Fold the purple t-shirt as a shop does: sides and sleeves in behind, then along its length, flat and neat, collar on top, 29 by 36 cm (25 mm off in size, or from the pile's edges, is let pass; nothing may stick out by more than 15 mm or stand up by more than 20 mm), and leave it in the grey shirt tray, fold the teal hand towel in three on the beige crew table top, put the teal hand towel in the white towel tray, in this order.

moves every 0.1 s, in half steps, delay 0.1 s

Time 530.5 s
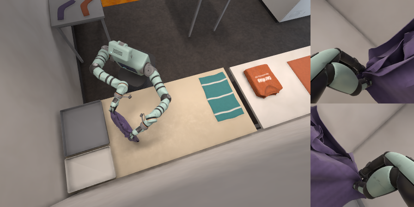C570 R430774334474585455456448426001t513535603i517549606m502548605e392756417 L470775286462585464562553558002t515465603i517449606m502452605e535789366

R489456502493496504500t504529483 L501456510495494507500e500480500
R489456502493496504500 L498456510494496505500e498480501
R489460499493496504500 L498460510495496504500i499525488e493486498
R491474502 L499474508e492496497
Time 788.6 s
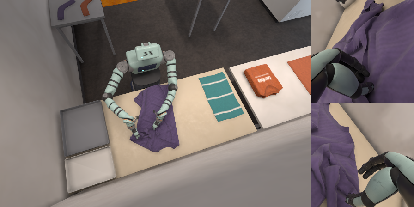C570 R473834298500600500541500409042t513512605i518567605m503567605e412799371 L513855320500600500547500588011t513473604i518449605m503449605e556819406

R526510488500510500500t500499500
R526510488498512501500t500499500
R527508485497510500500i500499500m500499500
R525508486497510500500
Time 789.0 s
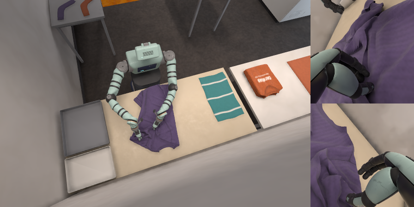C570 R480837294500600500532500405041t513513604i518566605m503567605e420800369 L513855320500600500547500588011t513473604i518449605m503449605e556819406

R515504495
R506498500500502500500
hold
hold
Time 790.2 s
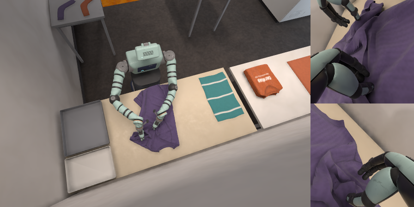C570 R484846296500600500512500401039t513513604i518565605m503565605e425803369 L513855320500600500547500588011t513473604i518449605m503449605e556819406

R501518502
R503516503
R501512502
R501508502
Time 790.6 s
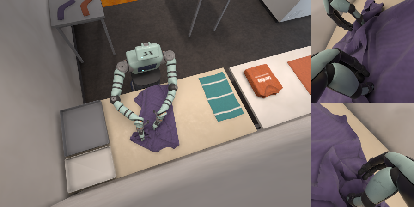C570 R485850296500600500512500401039t513513604i518565605m503565605e425805369 L513855320500600500547500588011t513473604i518449605m503449605e556819406

R501504502
hold
hold
Rt500503500i500497500m500498500
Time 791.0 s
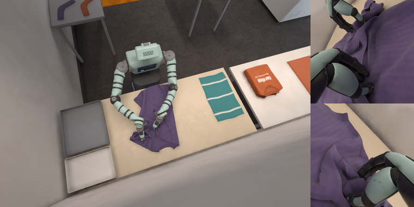C570 R485851296500600500513500401038t513514604i518564605m503565605e425806369 L513855320500600500547500588011t513473604i518449605m503449605e556819406

Ri500498500m500499500
Rt500508499i500496499m500497499
Rt500501500i500499500m500499500
Rt500504500i500496500m500498500
Rt500499501i500500501
Rt500502500i500499500
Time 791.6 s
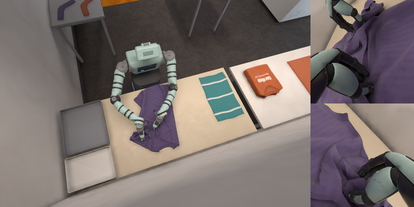C570 R485851296500600500513500401030t513518604i518561605m504562605e425806369 L513855320500600500547500588011t513473604i518449605m503449605e556819406

Rt500507499i500496499m500497499
Rt501513497i500492498m500495499
hold
Rt500508498i500495499m500496499
Rt500505499i500496500m500497500
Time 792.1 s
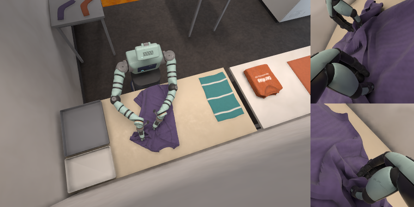C570 R485851296500600500513500401013t514530602i518554604m504557604e425806369 L513855320500600500547500588011t513473604i518449605m503449605e556819406

Rm500497500
Rt500503500i500497500m500497500
Rt500504499i500496499m500497499
Rt500504499m500497500
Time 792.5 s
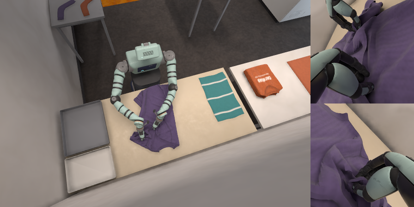C570 R485851296500600500513500401004t514534601i518549603m504553604e425806369 L513855320500600500547500588011t513473604i518449605m503449605e556819406

Rt500504499i500496499m500497500
hold
Rt500504499m500497499
Rt500505499i499496499
hold
Rm500497500
Rt501505498i500495499
Rt501506498
Ri500494498m500497499
hold
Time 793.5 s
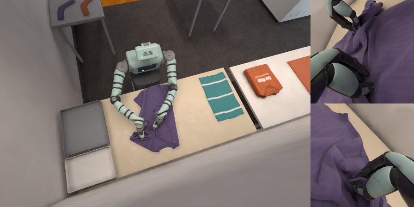C570 R485851296500600500513500401001t514535603i518548604m503549604e425806369 L513855320500600500547500588011t513473604i518449605m503449605e556819406

Rt500507498i500494498m500497499
hold
hold
Rt500508497i499493498
Rm500497499
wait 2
R497490500500498500500
R493482498497496500500
R492478499497496500500
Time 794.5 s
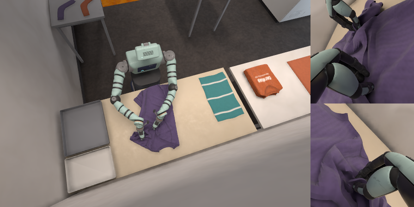C570 R484850295500600499514499401001t513534603i517548605m503548604e424805369 L513855320500600500547500588011t513473604i518449605m503449605e556819406

R492478499497496500500
R490478498497496500500
R490478498497496500500
R490478498497496500500
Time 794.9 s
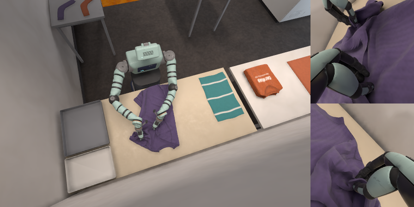C570 R482846294501600497517497401001t513534603i517548605m503548604e421803369 L513855320500600500547500588011t513473604i518449605m503449605e556819406

R490478498497494500500
R492478497e497488500
R493480498497496500500
R496486501
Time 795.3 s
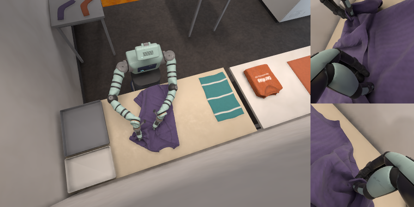C570 R480841293501600495520495402001t513535603i517548605m503548604e419801369 L513855320500600500547500588011t513473604i518449605m503449605e556820406

hold
R501496502
hold
hold
hold
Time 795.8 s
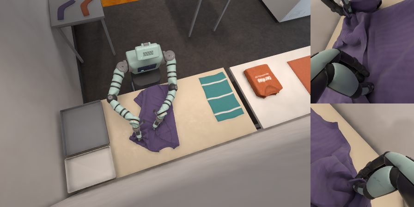C570 R479840293501600495521494402001t513535603i517548605m503548604e419801369 L513855320500600500547500588011t513473604i518449605m503449605e556820406

R496498501t501507497
R490498498500498500500t500505498i500495498
R489498496499496498500t500504499i500496499m501498500
R489500496t500503499m501499500
R487500498498498501500i500497499
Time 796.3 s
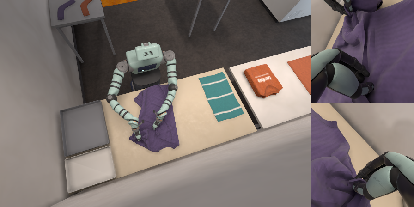C570 R477841292502600494523494403001t513534603i517548605m504548605e417801370 L513855320500600500547500588011t513473604i518449605m503449605e556820406

R487498498498496501500
R489498496t500503500
R489500496499498498500
R487498498t500502499i500498499
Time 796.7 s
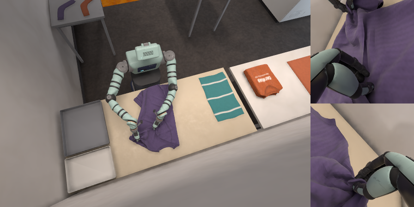C570 R474841291502600493525493403002t513533604i517548605m504548605e415802370 L513855320500600500547500588011t513473604i518449605m503449605e556820406

R487498498498498501500t500503499i500497499
R489498496498496501500
R489498496
R489500496499498498500
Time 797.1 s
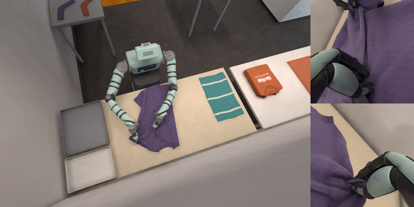C570 R471841289502600493527492404002t513533604i517548605m504548605e414802371 L513855320500600500547500588011t513473604i518449605m503449605e556820406

R487500498499496498500
R487498498
R490498498498498501500
R494498500
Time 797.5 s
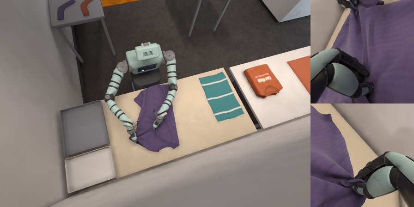C570 R468842288503600492529492405002t513533604i517548605m504548605e412802371 L513855320500600500547500588011t513473604i518449605m503449605e556820406

hold
hold
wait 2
R498496501
R496498498500498500500t500502500i500498500
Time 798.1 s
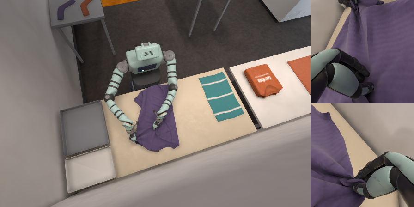C570 R467842288502600492529491405002t513533604i517548605m504548605e412802371 L513855320500600500547500588011t513473604i518449605m503449605e556820406

R493498498
R493498498500498500500t500501500
R493498498
R493498498500498500500t499502499
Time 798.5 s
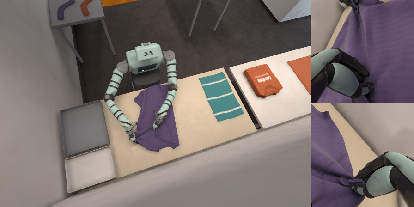C570 R466842287503600492531491405002t514532604i517547605m504548605e412803371 L513855320500600500547500588011t513473604i518449605m503449605e556820406

R493498498
R493498498
R493498498500498500500
R493498498
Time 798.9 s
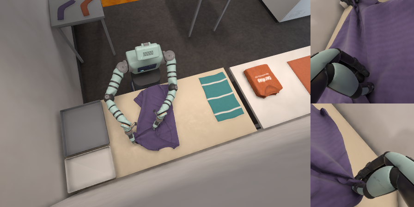C570 R464843286503600492532491406002t514533604i517547605m504548604e411803372 L513855320500600500547500588011t513473604i518449605m503449605e556820406

R493498498498498501500
R493498498
R494498500500498500500
R494498500t500501500
